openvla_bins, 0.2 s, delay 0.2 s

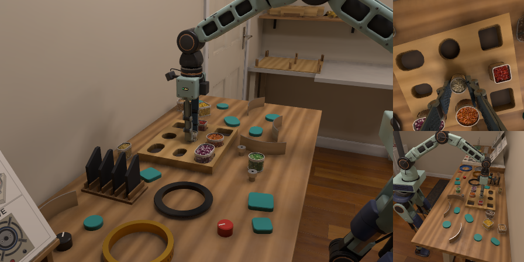R -16 1 1077, -1 91 41, 35 -38 85, 34. Base. Camera 496, 0 -91 -41

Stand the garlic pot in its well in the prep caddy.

128 128 128 128 128 128 103 128 128 128
